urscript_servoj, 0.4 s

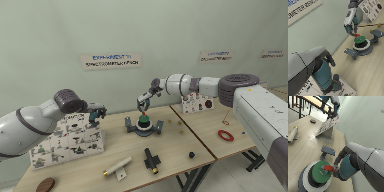R joints 106 33 -110 70 133 -52 -61, 804 -108 1055, -1 0 -100, 16 99 0, 5, tips 17 40 153, 26 77 155, 9 56 87. L joints 62 53 -45 120 55 -80 34, 642 196 1117, 1 0 -100, -94 34 -1, 18, tips 24 -31 133, 25 -86 135, 9 -54 93. Torso joints 551. Base. Head -9 29. Camera 142 -14 1558, 87 -13 -48, -15 -99 0
servoj([1.8476, 0.5739, -1.9278, 1.2273, 2.3231, -0.9130, -1.0574]) # right
rq_move(243) # right
set_thumb([0.017, 0.040, 0.153]) # right
set_index([0.026, 0.077, 0.155]) # right
set_middle([0.009, 0.056, 0.087]) # right
servoj([1.0815, 0.9258, -0.7897, 2.0964, 0.9514, -1.3916, 0.5880]) # left
rq_move(216) # left
set_thumb([0.024, -0.031, 0.133]) # left
set_index([0.025, -0.086, 0.135]) # left
set_middle([0.009, -0.054, 0.093]) # left
set_torso([0.551])
set_base([0.000, 0.000, 0.0000])
set_head([-0.1501, 0.5028])

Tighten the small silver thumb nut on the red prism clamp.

servoj([1.8481, 0.5739, -1.9285, 1.2280, 2.3225, -0.9126, -1.0561]) # right
rq_move(231) # right
set_thumb([0.021, 0.036, 0.153]) # right
set_index([0.023, 0.082, 0.155]) # right
set_middle([0.009, 0.055, 0.087]) # right
set_base([0.000, 0.000, 0.0001])
set_head([-0.1518, 0.5028])
